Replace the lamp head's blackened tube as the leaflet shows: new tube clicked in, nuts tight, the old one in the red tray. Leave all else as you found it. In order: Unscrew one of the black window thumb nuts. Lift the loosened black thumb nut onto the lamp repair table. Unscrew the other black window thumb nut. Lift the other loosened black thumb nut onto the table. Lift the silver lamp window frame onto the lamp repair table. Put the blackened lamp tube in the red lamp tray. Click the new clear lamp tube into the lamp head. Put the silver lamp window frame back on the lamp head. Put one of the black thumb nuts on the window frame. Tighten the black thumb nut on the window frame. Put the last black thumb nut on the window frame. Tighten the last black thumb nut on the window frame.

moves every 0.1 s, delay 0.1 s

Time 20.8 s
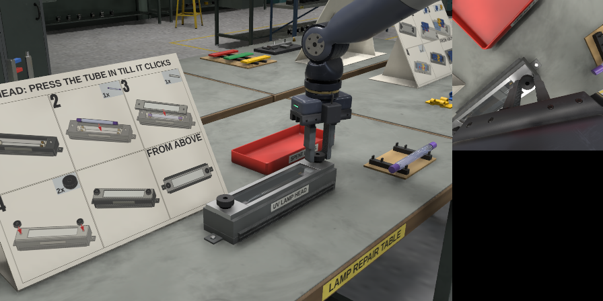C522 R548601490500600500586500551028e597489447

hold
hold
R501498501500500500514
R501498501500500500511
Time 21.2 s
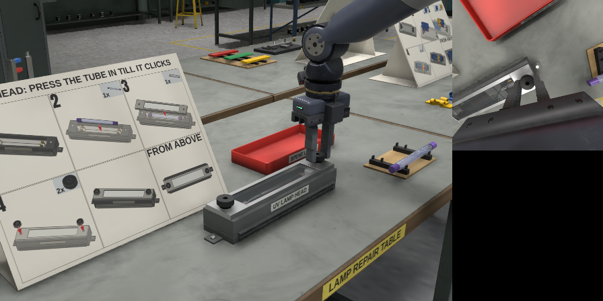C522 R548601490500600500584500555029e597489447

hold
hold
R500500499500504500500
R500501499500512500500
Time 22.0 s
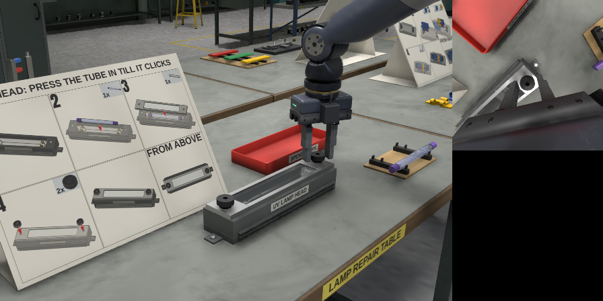C522 R548601491500600500599500512039e597489447

R501499500500554500500
R501500499500553500500
R500500499500553500500
R500499500500554500500
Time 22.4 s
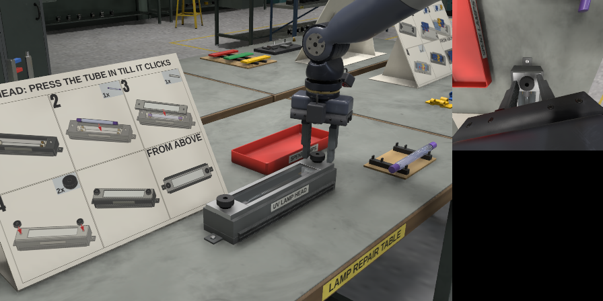C522 R548601491500600500578500437039e597489447

R500499500500554500500
R501500500500553500500
R501500500500553500500
R501500500500553500500
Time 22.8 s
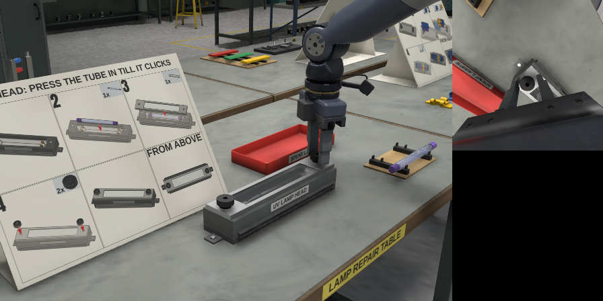C522 R548601491500600500509500400039e597489447

R500499499500553500500
R500499499500553500500
R500499500500554500500
R501499500500554500500
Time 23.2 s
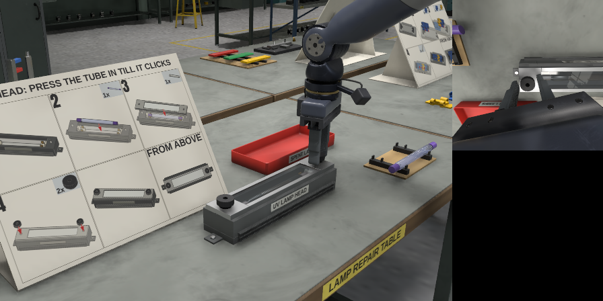C522 R548601491500600500435500424039e597489447

R501500500500553500500
R500500500500553500500
R500499500500553500500
R501499500500553501500
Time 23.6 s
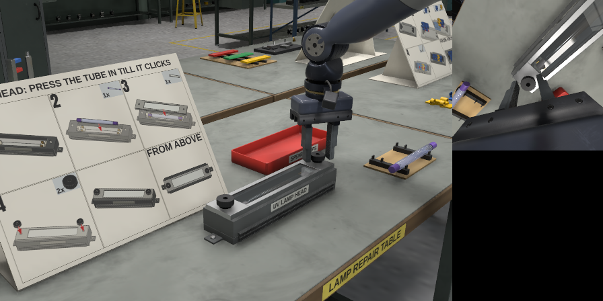C522 R548601491501600500400501493039e597489447

R501500500500554501500
R501500500500553500500
R500499500500553500500
R500499500500554500500
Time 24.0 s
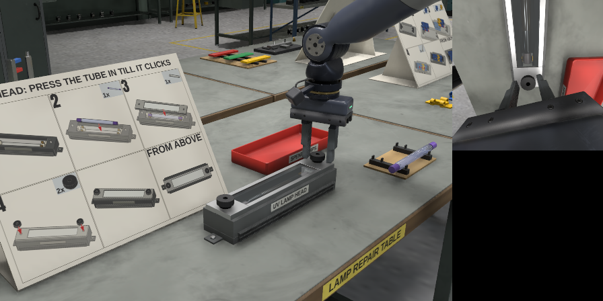C522 R548601491500600500425500566039e597489447

R500500500500554500500
R501500499500553500500
R501500499500553500500
R501499499500553500500
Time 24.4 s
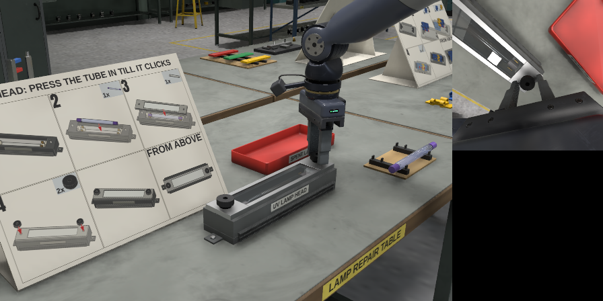C522 R548601491500600500496500600039e597489447

R500499500500541500500
R500499500500521500500
hold
R501500499
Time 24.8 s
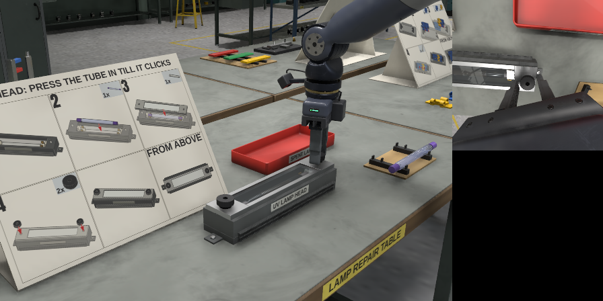C522 R548601491500600499543500590039e597489447

R501500499501499500461
hold
R500499500500500500500
hold
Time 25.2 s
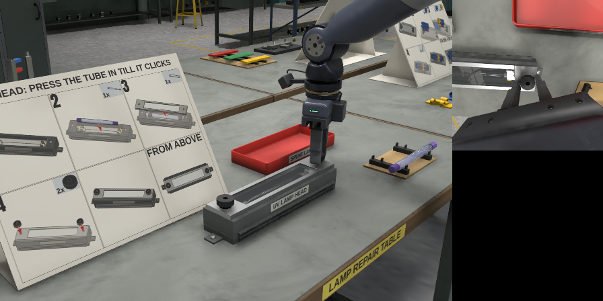C522 R548601491500600500542500591029e597489447

hold
hold
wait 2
R500498500500492500500
R500496500500482500500
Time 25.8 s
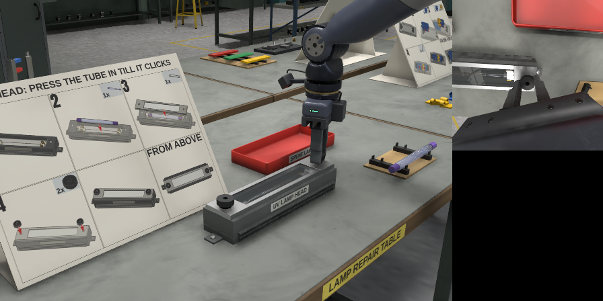C522 R548601491500600500538500592028e597489447

R500496500500467500500
R500496499500454500500
R500496499499448500500
R500496499499446500500
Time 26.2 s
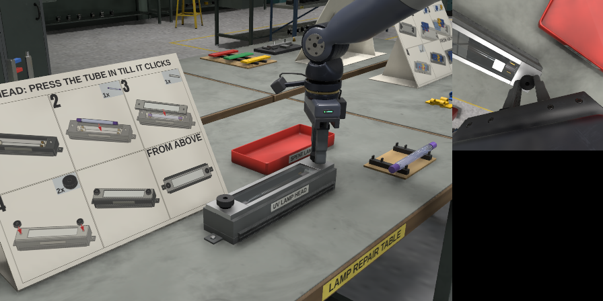C522 R548601491500600500478500597028e597489447

R500496499500447500500
R500496499499447500500
R500496498499447500500
R501496498500446500500
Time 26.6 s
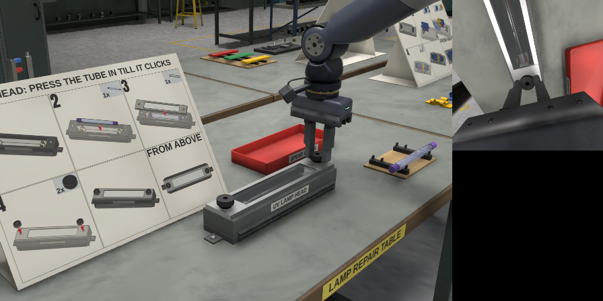C522 R548601491500600500415500552028e597489447

R501496498499446500500
R501497497499447500500
R501497497500447500500
R502497498499446500500
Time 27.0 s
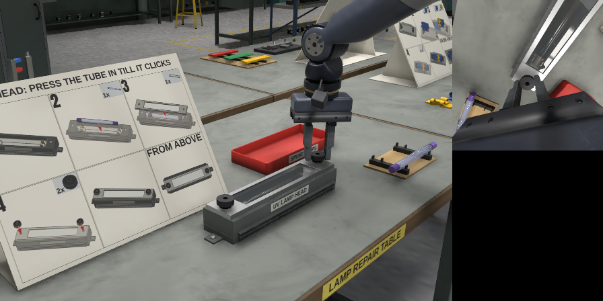C522 R548601491500600501403500475028e597489447

R502497498499446500500
R502497498500447499500
R503497498500447499500
R503497498500447500500
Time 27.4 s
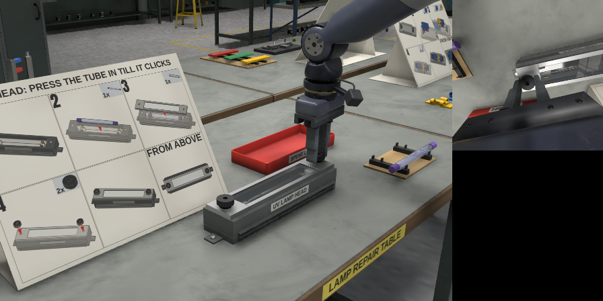C522 R547601491500600500450500413028e597489447

R503497498500446499500
R503497499500447499500
R503497499500447499500
R503497499500446499500
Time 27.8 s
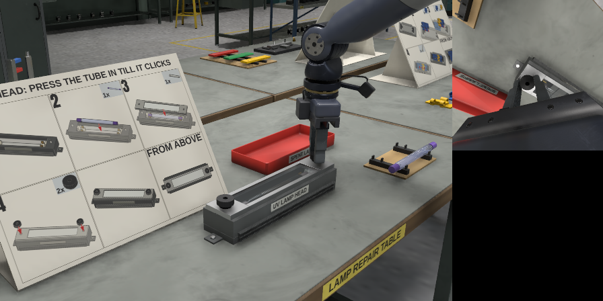C522 R547601491500600500527500404028e597489447

R503497499500447499500
R503497499500447500500
R503497500500447500500
R503498500501447500500
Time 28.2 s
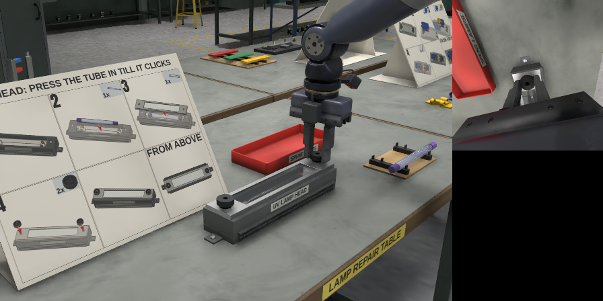C522 R547601491500600499588500452028e597489447

R503498501501447500500
R502498501500446500500
R502498501500447500500
R502498501501450500500
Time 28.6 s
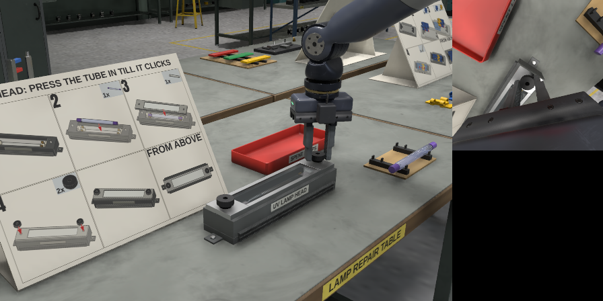C522 R548600490500600499596500529028e597489447

R501498501501469500500
R501498501500489500500
hold
hold
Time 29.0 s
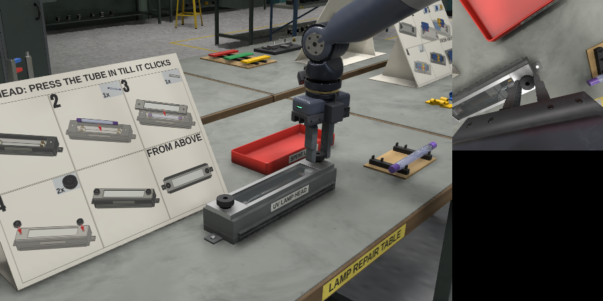C522 R548600491500600500584500555028e597489447

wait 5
R501498501500500500514
R501498501500500500511
hold
hold
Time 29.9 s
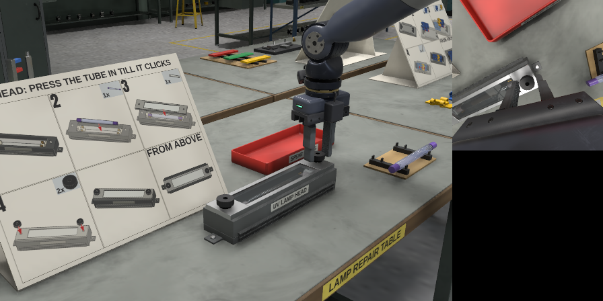C522 R548600491500600500584500555039e597489447

R501500499500501500500
R501500499500507500500
R501501500500516500500
R500501500500531500500
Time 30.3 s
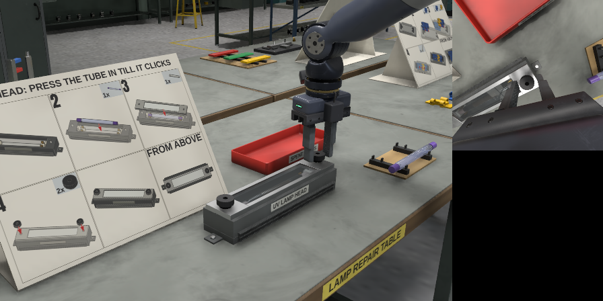C522 R548600491500600500589500545039e597489447

R500500499500545500500
R500499499501552500500
R501499500501554500500
R501500500500554500500
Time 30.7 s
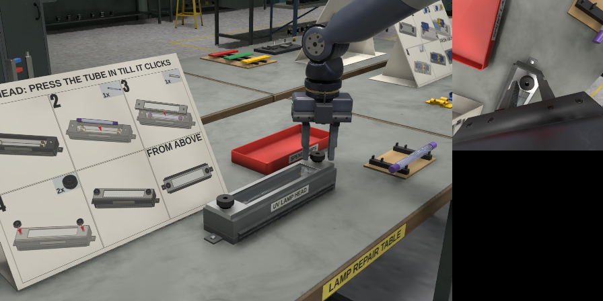C522 R548600491500600500597500474039e597489447

R500500500500554500500
R500499500500553500500
R500499499500553500500
R501499500500553500500
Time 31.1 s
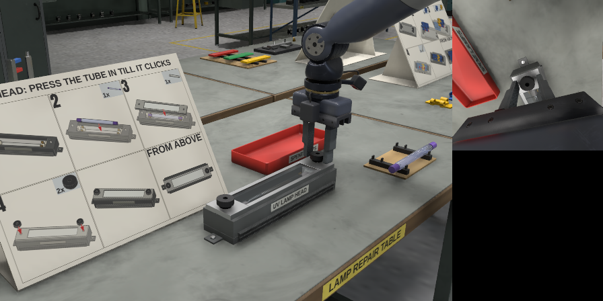C522 R548600491500600500548500412039e597489447

R501500500500553500500
R501500500500553500500
R501500499500553500500
R500499499500553500500
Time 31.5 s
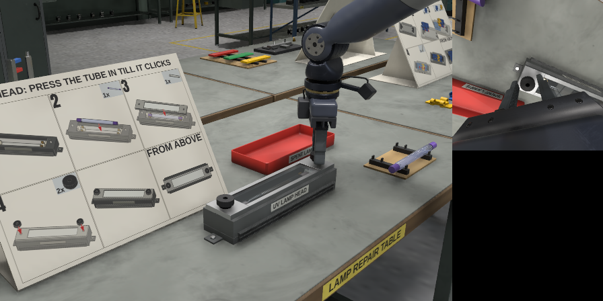C522 R548601491500600500472500404039e597489447

R500499500500553500500
R500499500500553500500
R501500500500554500500
R501500500500554501500
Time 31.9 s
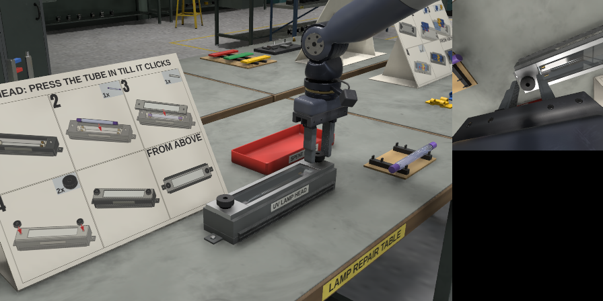C522 R548600491501600500412500453039e597489447

R501500500500553501500
R501499500500553500500
R500499500500554500500
R500500500500554500500
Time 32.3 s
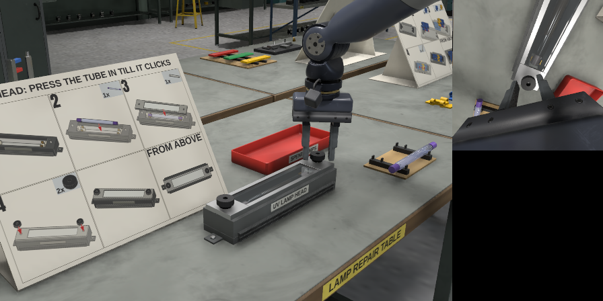C522 R548600491500600500405500531039e597489447

R501500499500553500500
R501499499500553500500
R500499499500553500500
R500499500500553500500
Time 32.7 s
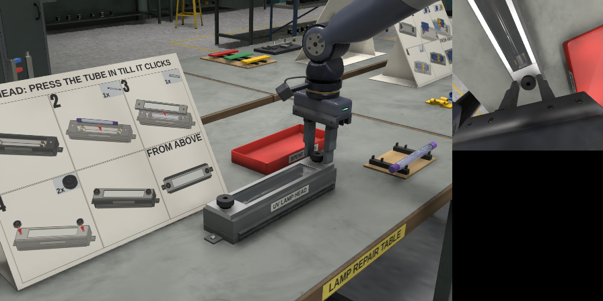C522 R548600491500600500455500589039e597489447

R500499500500554500500
R501499500500553500500
R501499500500551500500
R501500500500533500500
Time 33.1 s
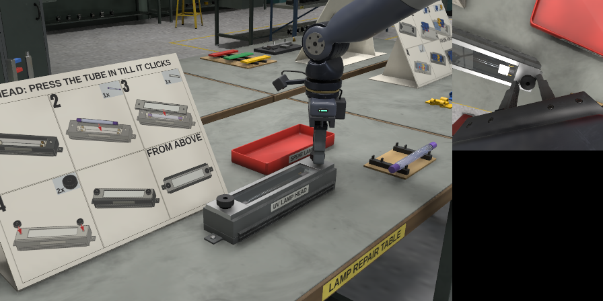C522 R548600491500600500532500595039e597489447

hold
hold
R500499500500500500461
hold
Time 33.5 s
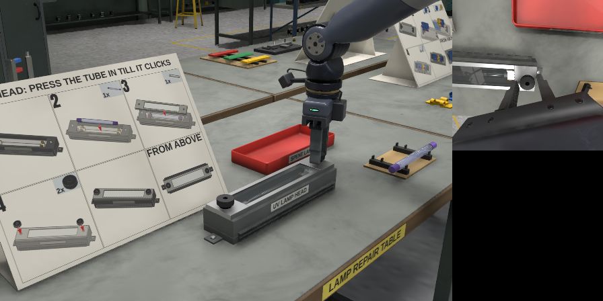C522 R548600491500600500542500591036e597489447

hold
hold
hold
hold
R501498500500492500500
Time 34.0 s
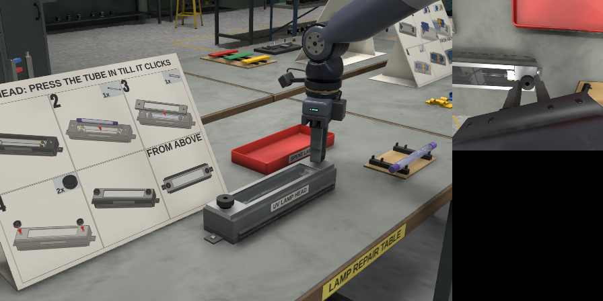C522 R548600491500600500542500591029e597489447

R501497500500481500500
R501497500500467500500
R501497500501454500500
R501497500500448500500
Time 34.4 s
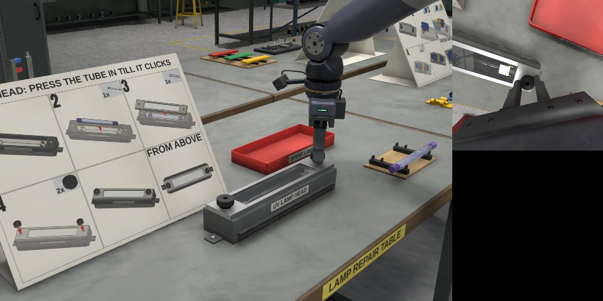C522 R548600491500600500497500600029e597489447

R501497499500447500500
R501497499500447500500
R501497499500446500500
R501497499500446500500
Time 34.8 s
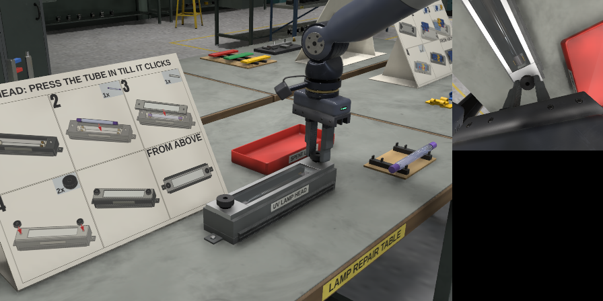C522 R548600491500600500427500568028e597489447

R501497498500447500500
R502497498500447500500
R502497498500446500500
R502497498500446500500
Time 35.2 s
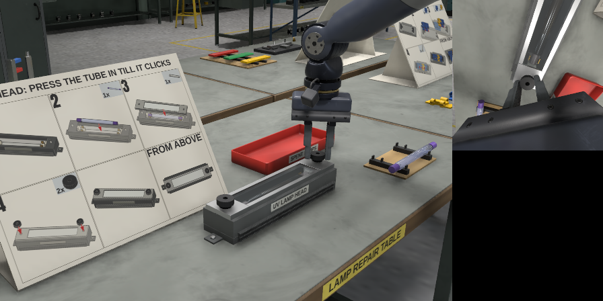C522 R548600491500600500400500495028e597489447

R502497498500447500500
R502497498500447500500
R502497498500446500500
R502498498499447499500
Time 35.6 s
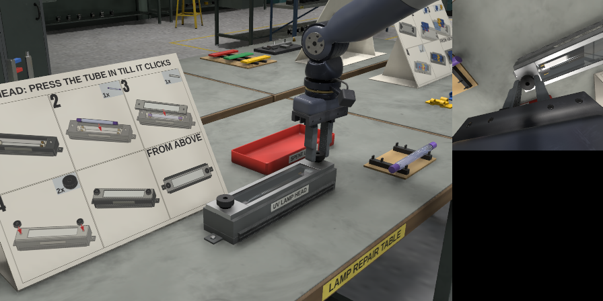C522 R548600491500600501434500425028e598489447

R502498498500447499500
R502498499500447500500
R502498499500447500500
R502498499500447499500
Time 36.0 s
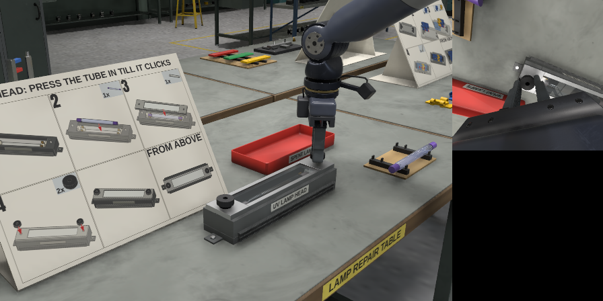C522 R547600491500600500508500400028e597489447

R502498499500447499500
R502498499500447500500
R502498499500446500500
R502498499500447500500
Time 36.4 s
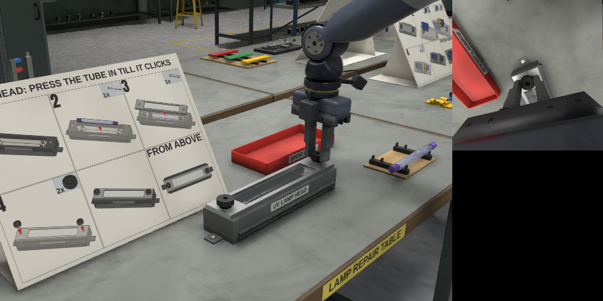C522 R548600491500600500576500436028e597489447

R502498500500446500500
R502498500500447500500
R502498500500447500500
R501498500500447500500
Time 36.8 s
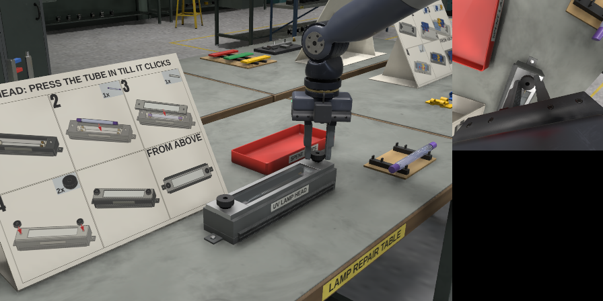C522 R548600491500600500600500510028e597489447

R501498500500450500500
R501498500500469500500
R501498500500488500500
hold
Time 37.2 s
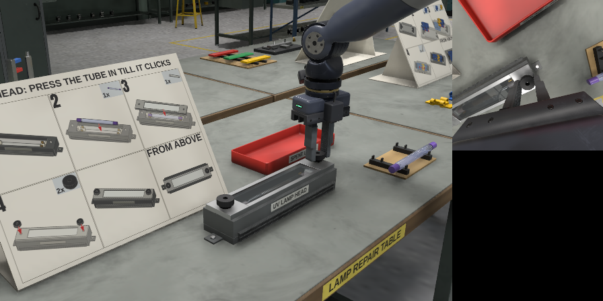C522 R548600491500600500584500555028e597489447

hold
R501498500500501500514
R501498500500500500511
R501499499500500500500
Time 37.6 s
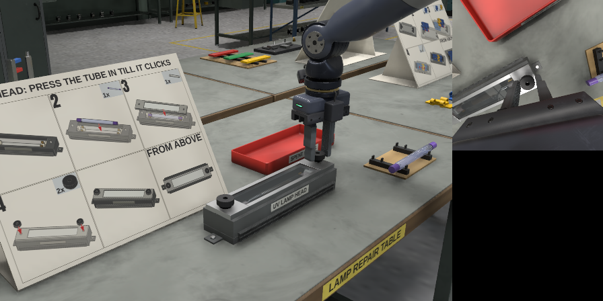C522 R548600491500600500584500555040e598489447

hold
R501500499500502500500
R501501500500508500500
R500502500500517500500
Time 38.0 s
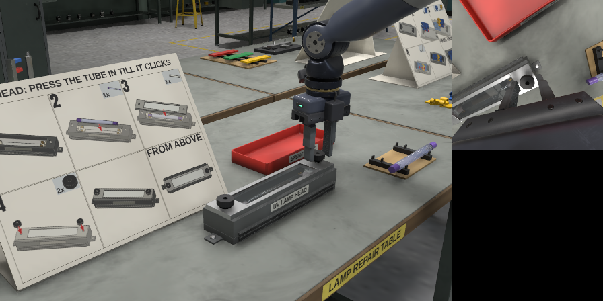C522 R548600491500600500586500550039e598489447

R500501500500533500500
R501499500500546500500
R501499500500552500500
R501499500500553500500
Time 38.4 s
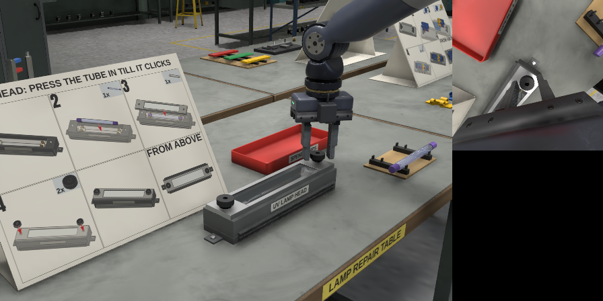C522 R548600491500600500600500492039e598489447

R500499500500554500500
R501499500500554500500
R501500500500553500500
R500500500500553500500
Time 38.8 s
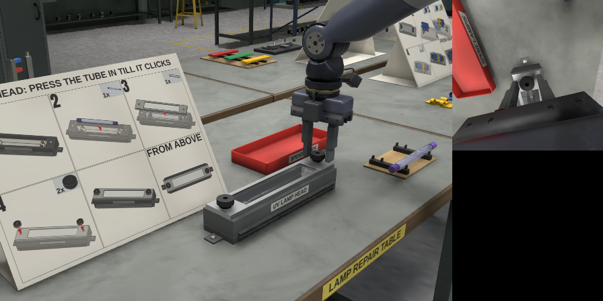C522 R548600491500600500563500423039e598489447

R500499500500553500500
R500499500500554500500
R501499499500554500500
R500500499500553500500
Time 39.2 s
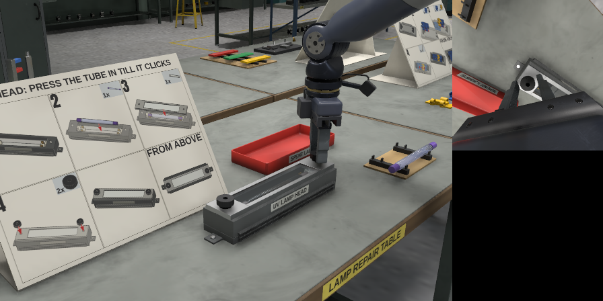C522 R548600491500600500489500401039e598489447

R500500499500553500500
R501500500500553500500
R501499500500553500500
R501499500500553500500
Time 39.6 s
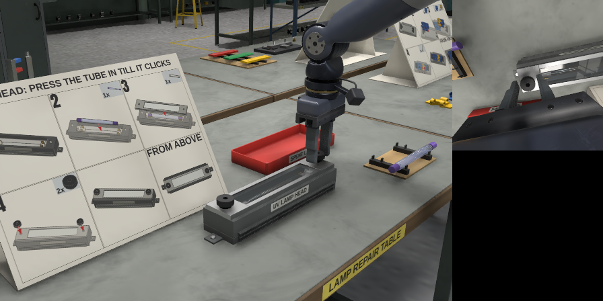C522 R548600491500600500421500438039e597489447

R500499500500553500500
R500500500500553500500
R500500500500554500500
R501500499500554500500
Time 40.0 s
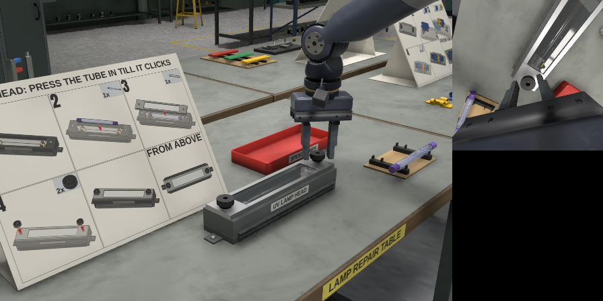C522 R548600491501600500401501513039e597489447

R501500499500554500500
R500500500500553501500
R500499500500553501500
R501499500500553500500
